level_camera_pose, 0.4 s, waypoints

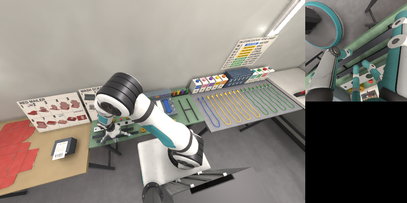R -284 822 256, 0 100 0, -24 0 97, 37, tips 0 -30 147, 113 -36 129, 14 20 147, -14 20 147, -113 -37 129. Base. Head -14 54. Camera 872, 0 81 58, 100 0 0
R429705314500600500476500597037t500500500i500500500m500500500r500500500l500500500 B500500500 E500500

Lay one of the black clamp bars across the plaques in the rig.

R429709314500600500476500597031t500503499i500499500m500498500r500498500l500500499
